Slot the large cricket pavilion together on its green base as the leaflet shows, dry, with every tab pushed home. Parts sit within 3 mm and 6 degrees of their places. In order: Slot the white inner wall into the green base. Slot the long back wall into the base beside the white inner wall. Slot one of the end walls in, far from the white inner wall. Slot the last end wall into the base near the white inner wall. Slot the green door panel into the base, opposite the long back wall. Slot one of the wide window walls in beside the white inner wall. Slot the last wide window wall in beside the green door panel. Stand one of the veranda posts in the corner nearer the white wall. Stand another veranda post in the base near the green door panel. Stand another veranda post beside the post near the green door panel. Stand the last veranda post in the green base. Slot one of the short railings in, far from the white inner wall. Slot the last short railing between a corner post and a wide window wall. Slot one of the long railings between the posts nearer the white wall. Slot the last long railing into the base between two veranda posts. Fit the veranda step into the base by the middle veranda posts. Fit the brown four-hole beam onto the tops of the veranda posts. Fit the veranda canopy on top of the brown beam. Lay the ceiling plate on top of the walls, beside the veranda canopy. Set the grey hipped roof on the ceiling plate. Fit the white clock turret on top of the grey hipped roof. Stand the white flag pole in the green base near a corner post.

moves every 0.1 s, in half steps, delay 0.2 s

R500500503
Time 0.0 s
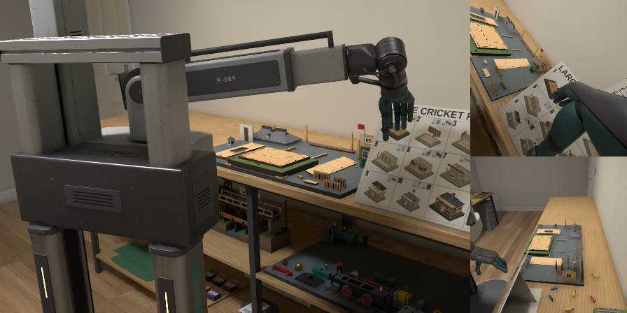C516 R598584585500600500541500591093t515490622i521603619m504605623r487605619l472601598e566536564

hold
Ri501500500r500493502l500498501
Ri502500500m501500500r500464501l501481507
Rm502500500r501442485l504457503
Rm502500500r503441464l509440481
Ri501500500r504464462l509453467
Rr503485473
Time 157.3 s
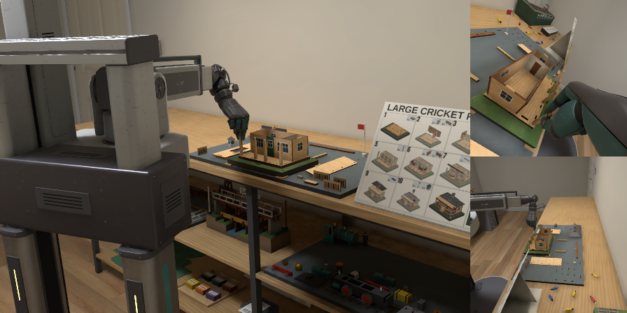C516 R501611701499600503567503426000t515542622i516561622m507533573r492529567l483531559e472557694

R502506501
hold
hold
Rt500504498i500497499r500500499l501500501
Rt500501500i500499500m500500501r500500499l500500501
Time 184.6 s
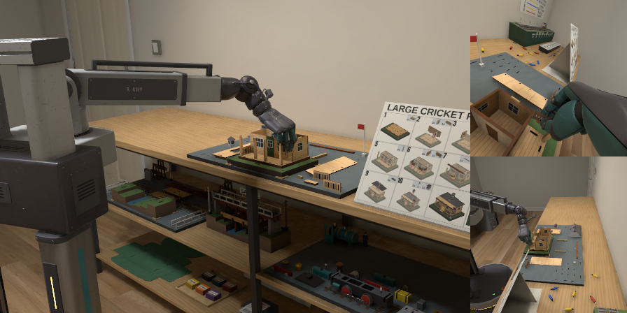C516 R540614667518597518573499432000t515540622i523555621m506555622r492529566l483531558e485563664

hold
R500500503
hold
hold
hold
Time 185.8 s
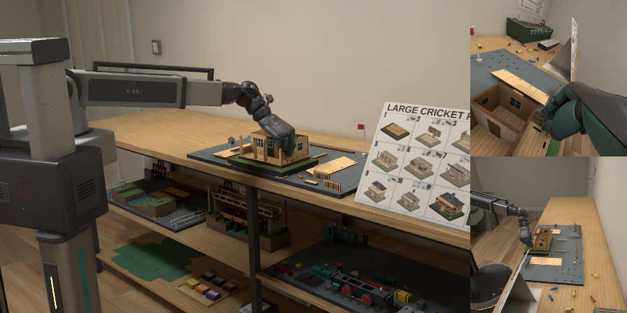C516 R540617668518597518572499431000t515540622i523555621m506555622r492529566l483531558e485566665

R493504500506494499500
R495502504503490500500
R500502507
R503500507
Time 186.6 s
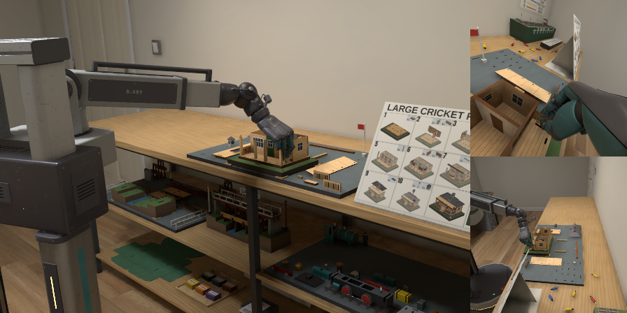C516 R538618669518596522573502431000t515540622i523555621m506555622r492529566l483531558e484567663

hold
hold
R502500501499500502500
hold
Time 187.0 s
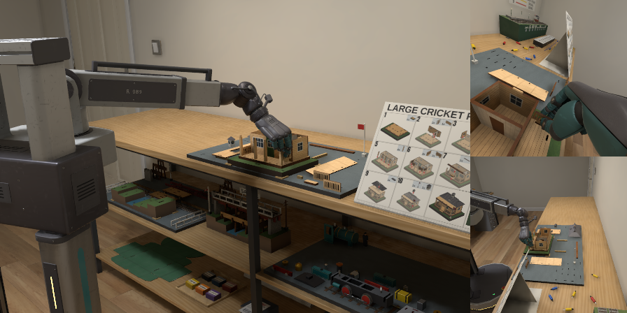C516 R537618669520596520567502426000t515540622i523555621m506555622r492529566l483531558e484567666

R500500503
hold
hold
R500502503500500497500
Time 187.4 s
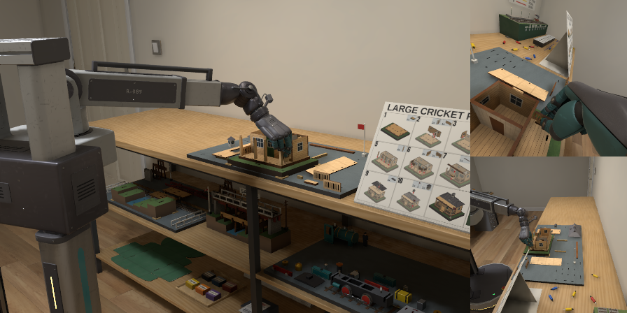C516 R537618669519596520567502426000t515540622i523555621m506555622r492529566l483531558e484566666

R500504503
R499508502
R500510500
R502510501
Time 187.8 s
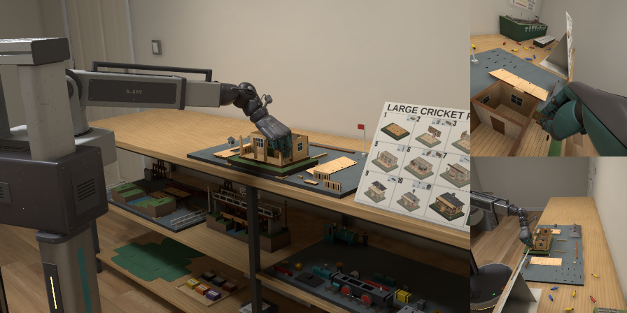C516 R537619669521596520567501426000t515540622i523555621m506555622r492529566l483531558e484567666

R500510503
R499510502
R500508500
R502504501
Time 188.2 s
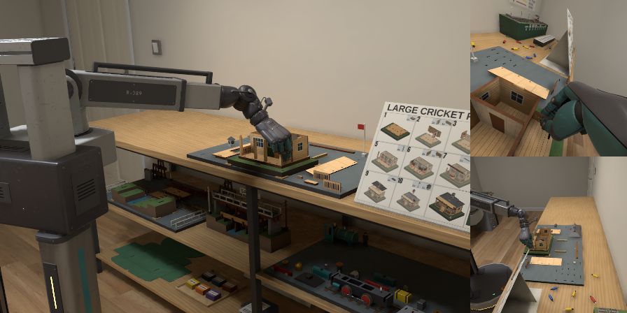C516 R537621669521596520567501426000t515540622i523555621m506555622r492529566l483531558e484569666

hold
hold
Rt500504498i500498499m500498499r500500499l500500501
Rt500501500i500499500m500499500r500500499l500500501
Rt500499500i500501500m500501500r499500500l501500500
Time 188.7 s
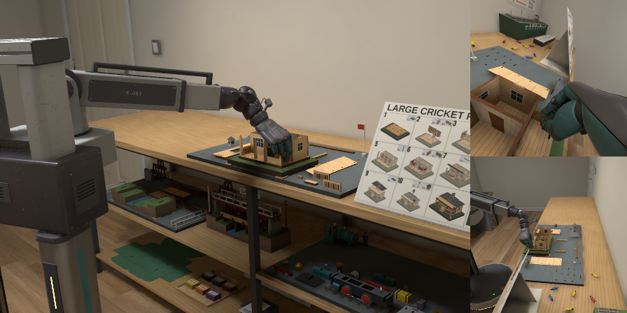C516 R537622669521596520567501426000t515540622i523555621m506555622r492529566l483531558e484570666

Rr499500500l501500500
Ri500501501m500501500r500500499
Rt500499500i500502501m500502500r500500499
Rt500496500i500504501m500504500
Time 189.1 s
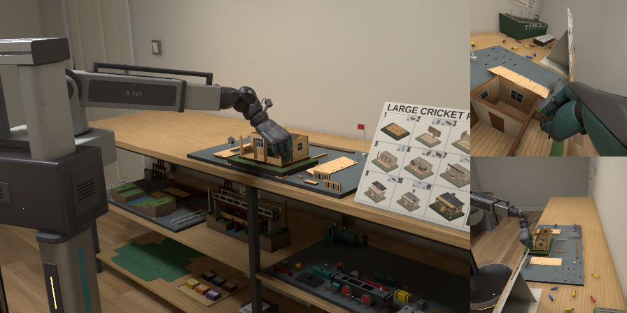C516 R537622669521596520567501426003t515538622i524556621m507556622r492529566l483531558e484570666

Rt500495500i500506501m500505500r500500503l500500505
Rm500504500r500499506
Rr500499506l499501509
Rr500500505
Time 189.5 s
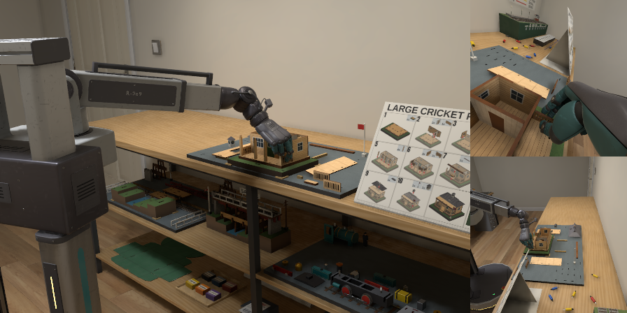C516 R537622669521596520567501426012t515534622i524561623m507561623r492529568l483531560e484570666

hold
R499496502r499501502l500501502
R499484502r499501502l500501502
R500466503l500501502
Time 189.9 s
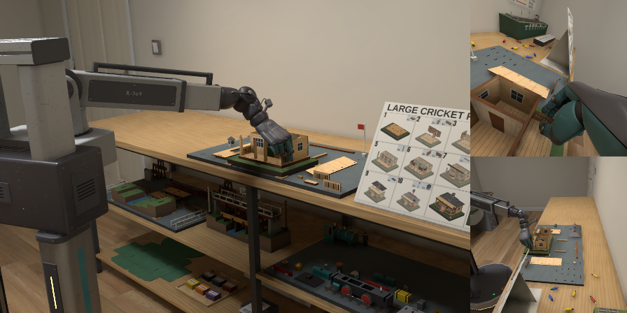C516 R537622669521596520567501426014t515533622i524562623m507562623r492529575l482532567e484570666

R502436501500498500500r500501502
R503420495497494500500
R512430484493482500500r500501501l501500501
R521452473490472500500
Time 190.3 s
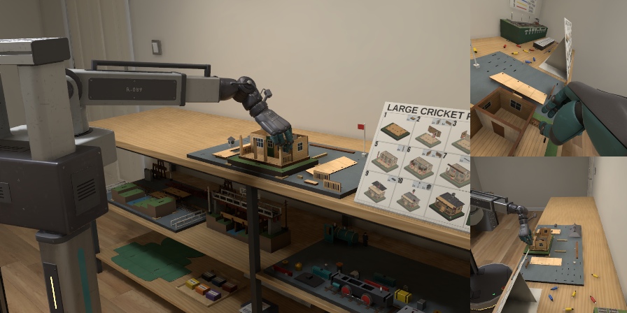C516 R537611669520596520568501427014t515533622i524562623m507562623r491530577l481533569e483563666

R526476467487468501500
R524496466486466500500l500500501
R524508466486466500500
R524512466486464500500l500500501
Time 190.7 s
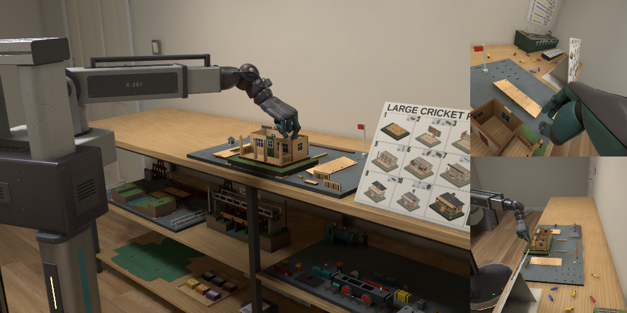C516 R542603662516598515582496443014t515533622i524562623m507562623r491531578l482533570e485554659

R524514466487464498500
R523514465487466498500
R521514466486466500500
R523512467486466500500
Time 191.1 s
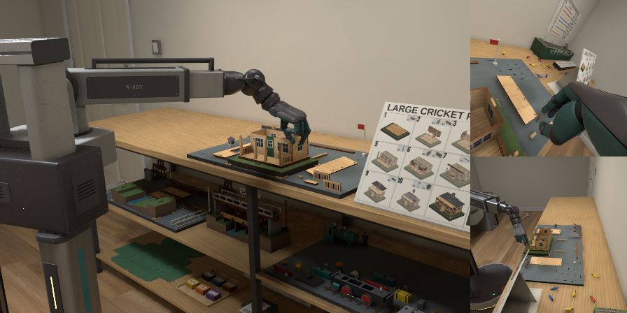C516 R547605654513599509594491468014t515533622i524562623m507562623r491531578l482532570e489556649

R524512466486466500500
R524514466486466500500
R523514467486466500500
R521512466487466501500
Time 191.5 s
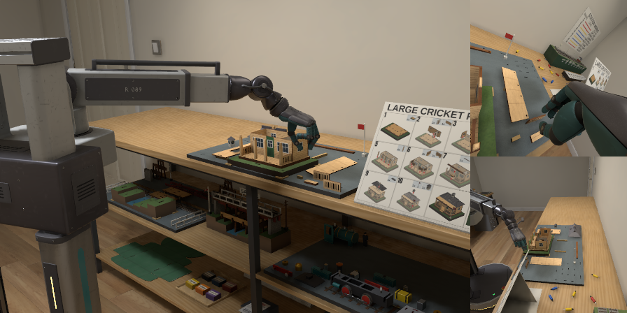C516 R552608646511599501599489494014t515533622i524562623m507562623r491531578l482532570e493559639

R521512466487466501500
R524514466486466500500
R523514467486466500500
R520512468486466500500
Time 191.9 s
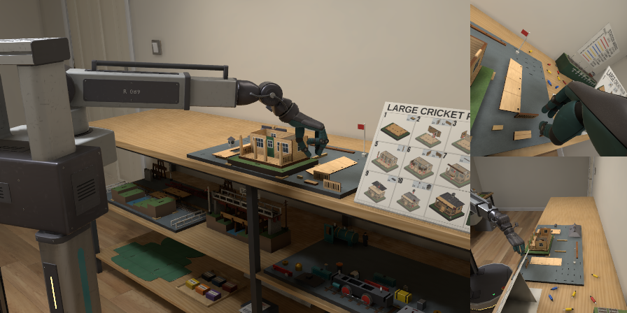C516 R557611638511599494597490522014t515533622i524562623m507562623r491531578l482532570e499561629

R521512466486466500500
R523514467486466500500
R523514467487466501500
R519518469488470499500
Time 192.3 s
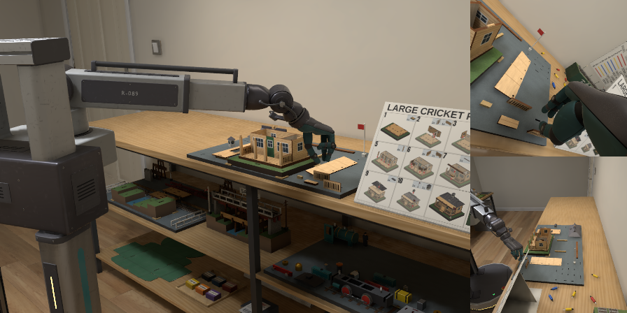C516 R562614629514598486588494547014t515533622i524562623m507562623r491531578l482532570e506563620

R516526474488474499500
R511530481493482500500
R506526492496490499500
R503518500
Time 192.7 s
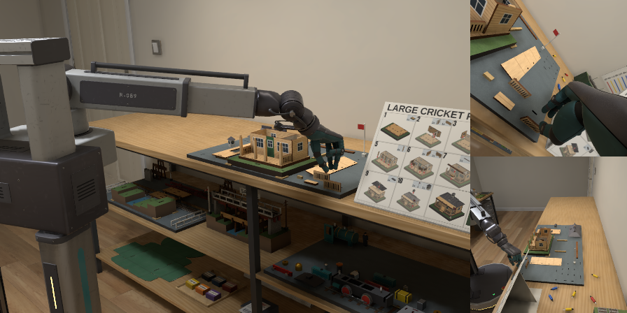C516 R566619623518597481576499565014t515533622i524562623m507562623r491531578l482532570e513566612

hold
R499502502
hold
hold
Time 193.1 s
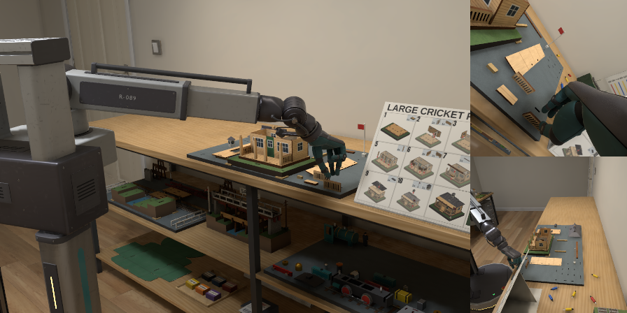C516 R567623622519596481574499567014t515533622i524562623m507562623r491531578l482532570e514569611

R498508503
R496518502499500502500
R497524500
R497524500
R497520500
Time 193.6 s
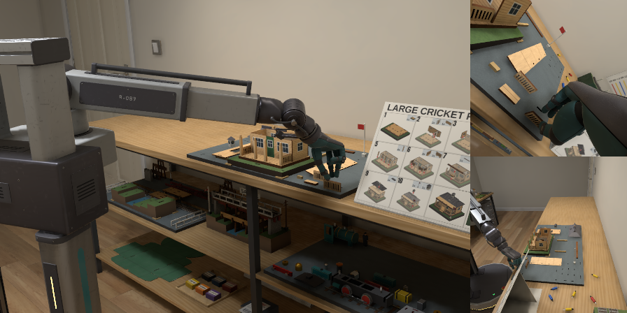C516 R566625622518596480574500567014t515533622i524562623m507562623r491531578l482532570e514571611

R499516502
hold
hold
Rt500502500i500498499m500499500
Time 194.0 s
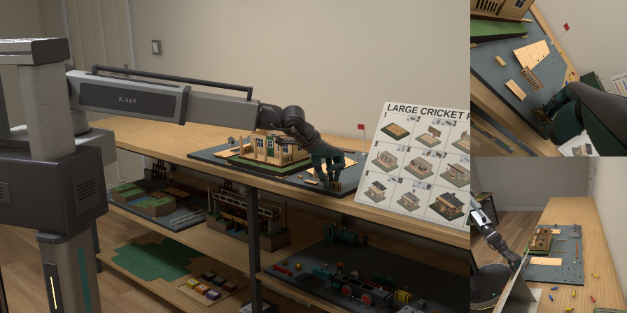C516 R566630621518596480574500567014t515533622i524562623m507562623r491531578l482532570e514575611

Rt500505500i500495499m500496500
Ri500497499
Rt500504500i500499500m500496500
Rt500504500m500496500
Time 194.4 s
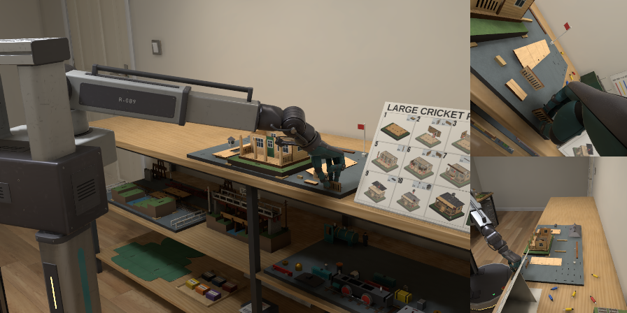C516 R566630621518596480574500567010t515535622i524560622m507561623r491531578l482532570e514575611

Rt500504500m500496500
Rt500504500i500498499
Rt500499500i500496499m500501500
Ri500499500
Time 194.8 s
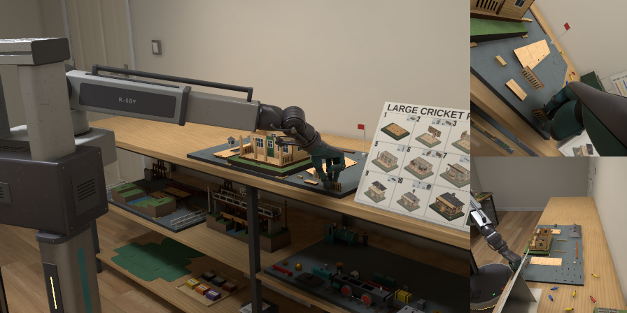C516 R566630621518596480574500567003t515539622i524559622m507556623r491531578l482532570e514575611

Ri500502501
Rt501505498i500505501m499497499
Rt501511496i499501500m499494498r500499497l501499498
Rt502515495i499498499m499492497r500499496l502499496
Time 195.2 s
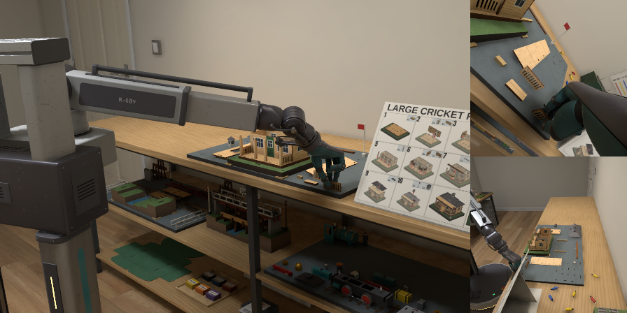C516 R566630621518596480574500567004t515539622i524558622m507557623r491531578l482532570e514575611

Rt501509497m500494498r500499497l501500498
Rt500501499i501501500m500498499r500500501l500501501
Rt500498500m500500499r500501503
Rt500498500i501503501l499501502
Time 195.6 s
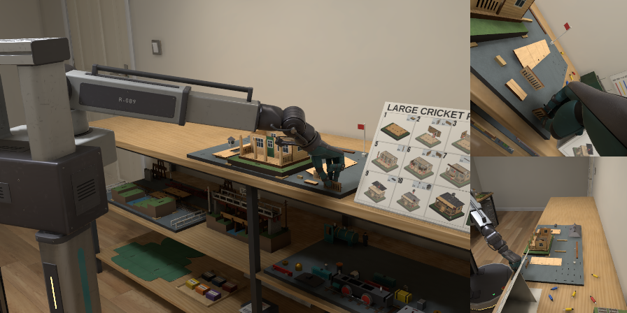C516 R566630621518596480574500567001t515542622i523558622m506557624r492530576l483532567e514575611

Rt500498500i500503501m500501500l500500502
Rt500498500m500501500l500500501
Rt500497500i500502500m500503500
Rt500496500i500501500m500503500
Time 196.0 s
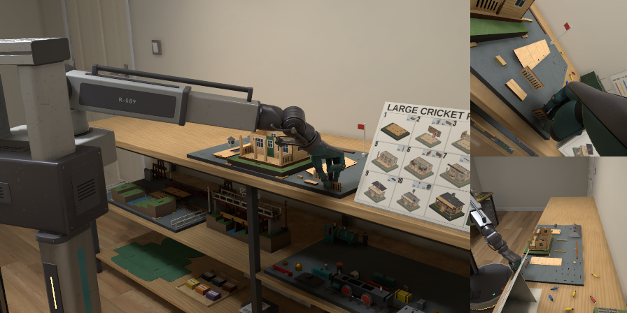C516 R566630621518596480574500567006t515539622i524562623m506558623r492531578l482532570e514575611

R499500502502502501500i500500501l500500501
R499500502503508500500i500499500
R500500503502512497500t500499500i500498500
Rr500500499
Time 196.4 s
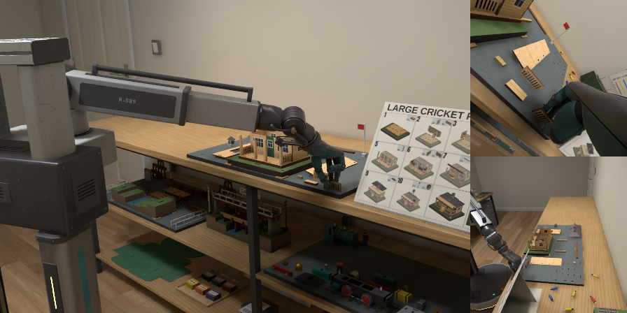C516 R566630621517597481575500566012t515535622i524563623m506561623r492531579l482532570e514575611

hold
hold
Rt501503501i500497500m500496500
Rt501504500i500495499m500495500
Rt500505500i500495499m500495500
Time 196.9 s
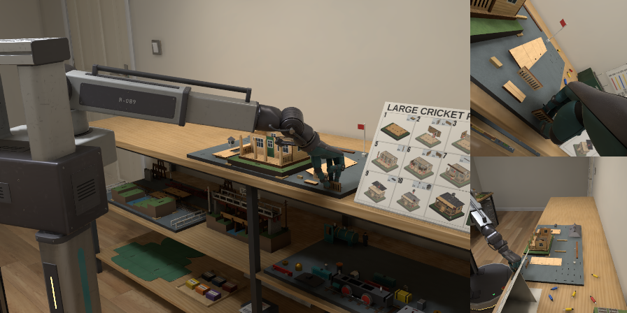C516 R566630622518597481578498563011t514535622i524561623m506561623r492531578l482532570e513576611

Rt500505500i500495499m500495500
Rt500504500i500495499m500499500
Rt500502499i499499500m500498499
Rt501507496i499498499m500495497r500499497l501500498
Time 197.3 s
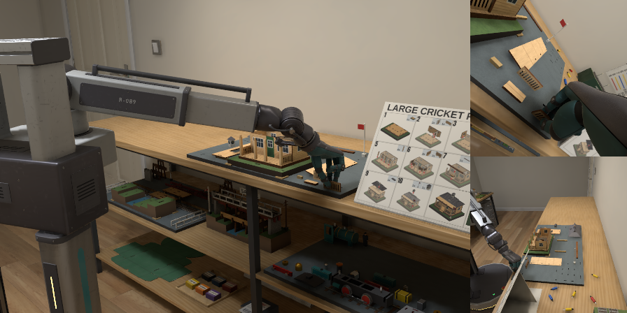C516 R566630622518597481578498563002t515539622i524555621m506556624r492531578l482532570e513576611

Rt502511495i498496499m499493497r500499496l502499496
Ri499495498r500499496
Rm499493497r500499496l502499496
Rt501510496r500499496l501499496
Rr500499496l501499496
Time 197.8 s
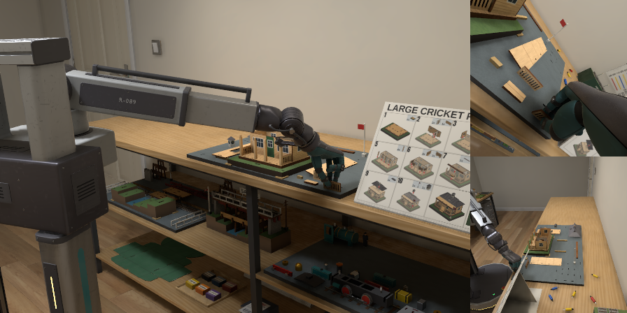C516 R566630622518597481578498563000t515540621i523555621m506556623r492530575l483531567e513576611

Rr500499496l501500496
Rr500499496l501500497
Rr500499496l501500497
R498498503r500499496
hold
R499498502r500500496l500501499
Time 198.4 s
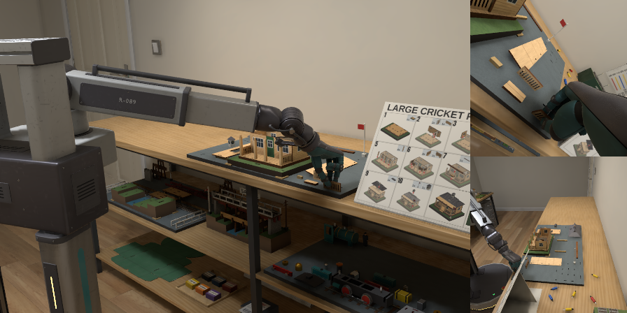C516 R566630622518597481578498563000t515540621i524555621m506556623r492528568l484530559e513576611

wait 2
R499490502t501509496i499496499m500494497r500501498
R498482503t501508497i499497499r500501498
R498470503t501507497m500495497
R498460503
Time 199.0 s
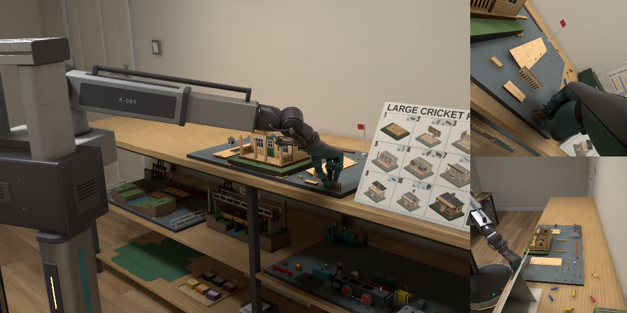C516 R566629622518597481578498563000t515540621i524555621m506556623r492528565l483531557e513575611

R497440505m500496498
R492422514t501507498
R473426535499498502500m499497499r499500499
R454444558499496502500
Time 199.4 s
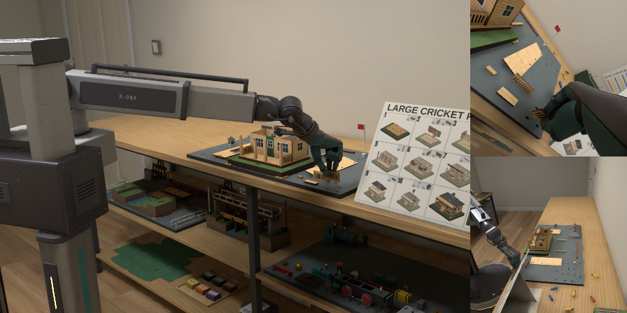C516 R565620622518597481578498563000t515540621i523555621m507555622r492529564l483531557e512567612

R442458572500494500500
R436468577500494500500t500506497l501500502
R435474579499494502500i500497499
R437476578
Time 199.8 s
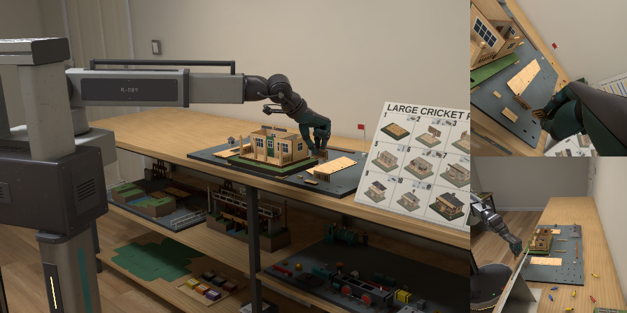C516 R557606633518596481576498565000t515540622i523555621m506555623r492529565l483531557e504556620

R437474578500496500500t501506498
R436474577500494500500
R436474577502494501500
R439478577502494501500
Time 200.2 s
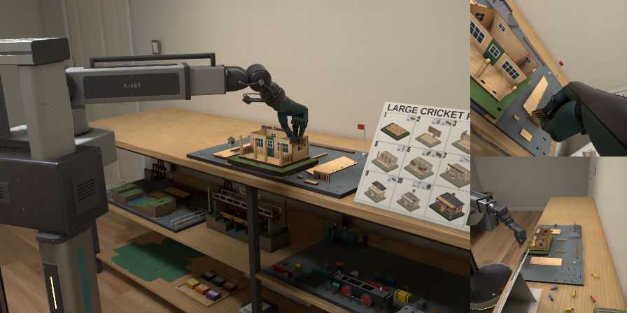C516 R542600650519596481574499567000t515540621i524555621m506555623r492529565l483531557e490551633

R442502572499494502500
R451532563499494502500
R470562540
R488580516
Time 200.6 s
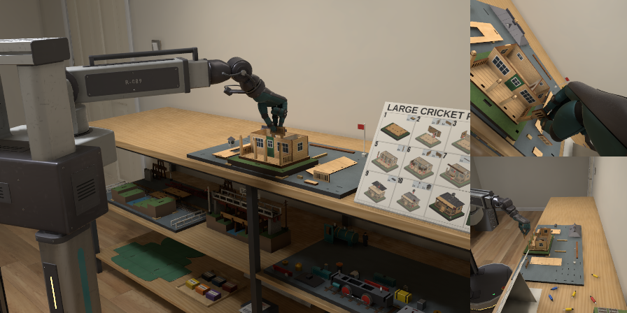C516 R529597666520596481571499571001t515540621i524555621m506555623r492529565l483531557e478548645

R499574504502500501500
R500558503
R500540500
R500524500
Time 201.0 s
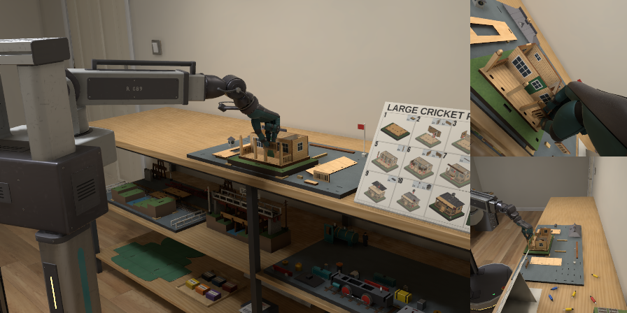C516 R524612671519596482570500572001t515540621i524555621m506555623r492529565l483531557e474560649

hold
R500504503
hold
hold
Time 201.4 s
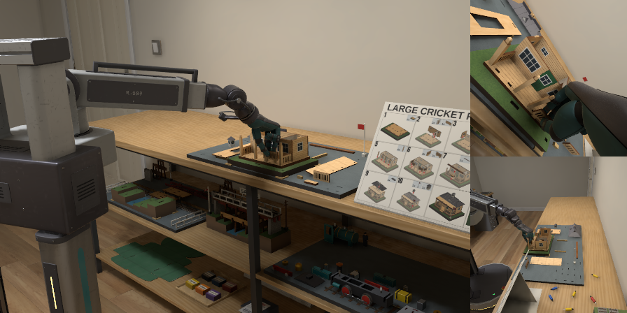C516 R524618671519596482570499572001t515540621i524555621m506555623r492529565l483531557e475565649

hold
hold
hold
R502500501
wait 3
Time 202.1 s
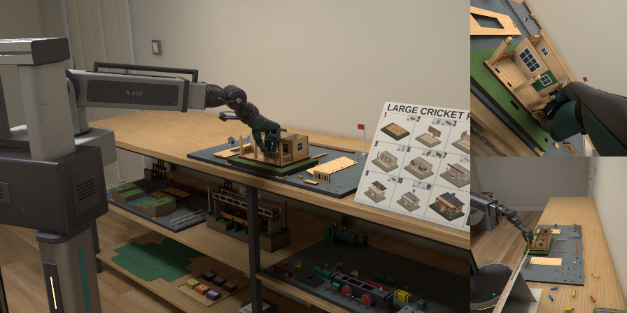C516 R524618671519596482570499572001t515540621i524555621m506555623r492529565l483531557e475565649

R501502506
R501504508
R503502510500496500500
R504500508500492500500
R505500503
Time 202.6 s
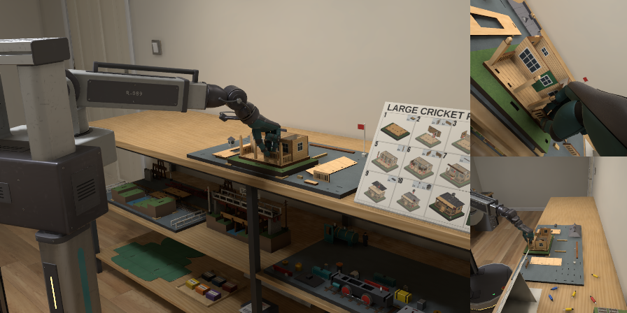C516 R525619672519596482570499572001t515540621i524555621m506555623r492529565l483531557e475565649

R507500500
R506500502500506500500
R505500506500512500500
R504500508500512500500
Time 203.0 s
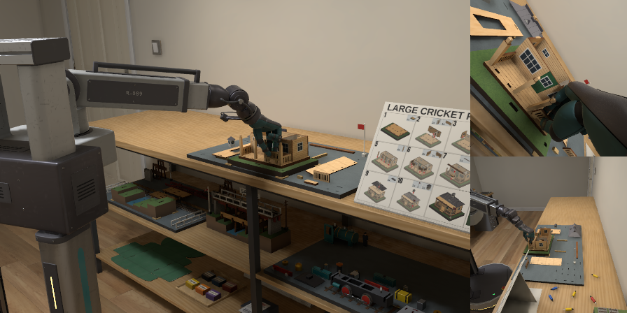C516 R526619672520596483567499574001t515540621i524555621m506555623r492529565l483531557e476565649

R503500507500510500500
R501500506
hold
hold
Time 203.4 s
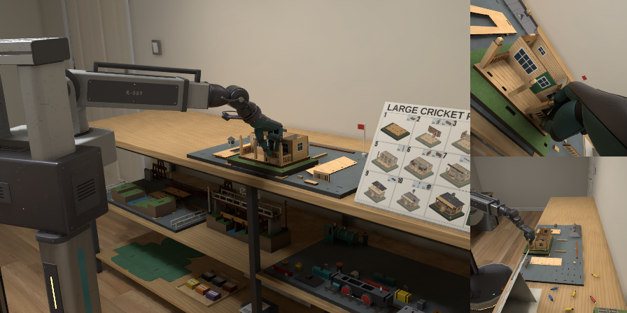C516 R527619673518597482573499568001t515540621i524555621m506555623r492529565l483531557e476565652

hold
R500502500
R499504502500502500500
R500506503
R502508501t500506498r500501499
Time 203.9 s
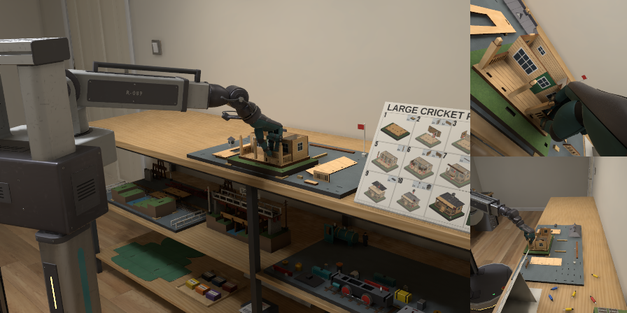C516 R526619673518597481573499568001t515540621i524555621m506555623r492529565l483531557e476565652

R502510501
R500510503
R500510503
R500512500
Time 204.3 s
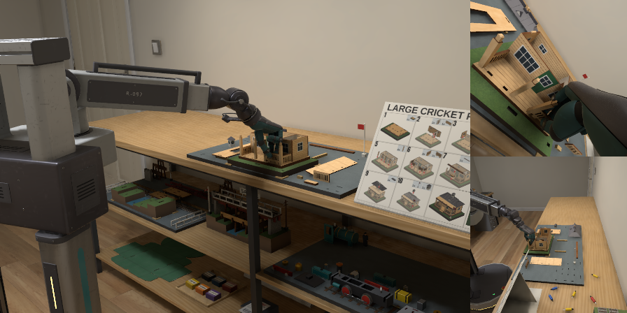C516 R527621673518597481574499567001t515539621i524555621m506555623r492529565l483531558e476567652

R500510500
hold
hold
Rt500503499i500499500m500498499r500500499l500500501
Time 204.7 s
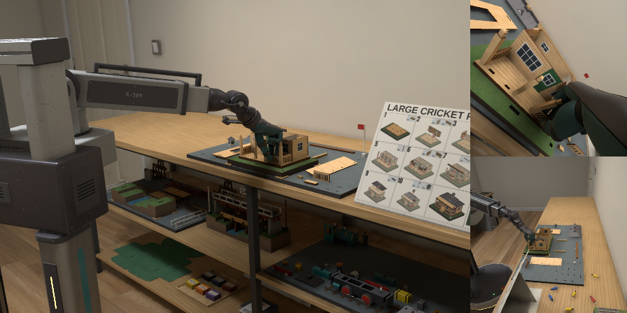C516 R526623673518597481574499567000t515540621i524555621m506555623r492530565l483531558e476568652

Rt501500500i500499500m501500500r499500500l499500500
Rt500499500i500501500m500501500r499500500l501500500
Rt500499500r501500500l501500500
Rt500499500i500501500m499501500r501500500l501500500
Rt500499500i500502500m500502500
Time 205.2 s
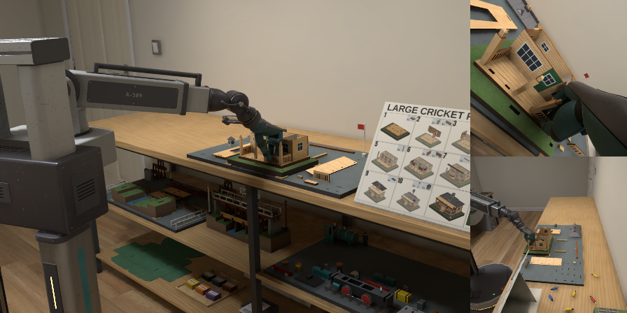C516 R526623673518597481574499567002t515538622i524555621m506556623r492529566l482531558e476569652

Rt500498500i500503500m500503500
Rt500496500i500505501m500504500r499500503l500500503
R500500503t500496500i500506501m500504500r499501507l500499505
Ri500505501r499501507l499501508
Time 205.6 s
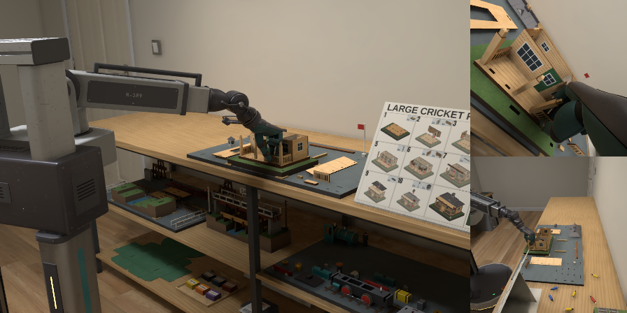C516 R526623673518597481574499567006t515537622i524558621m506558623r493530566l483531558e476569652

R500494503i500503501r499501507l500501505
R500482503i500501501m501501500
R500462500i500499500r500501503l500501502
R500438500i500498500r500501502l500501505
